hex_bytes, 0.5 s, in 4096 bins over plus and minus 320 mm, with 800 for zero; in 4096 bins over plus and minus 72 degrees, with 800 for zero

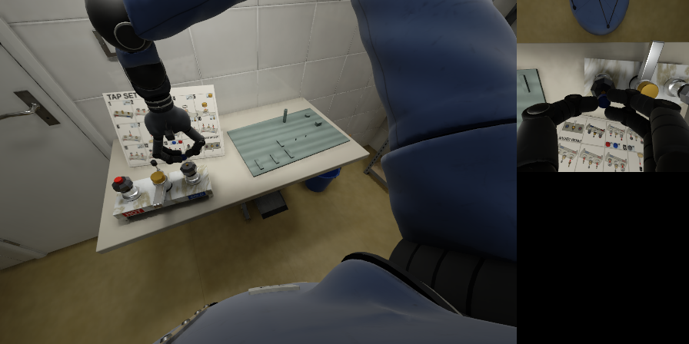R -243 412 410, 0 100 -1, -95 -1 -33, 10, tips 0 -18 158, 15 15 160, -15 14 160. Base. Camera 591, 0 77 64, 100 0 0

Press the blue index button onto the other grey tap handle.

801807834800800800FFF80081C7EF8007E17EE8007E17F0800800800
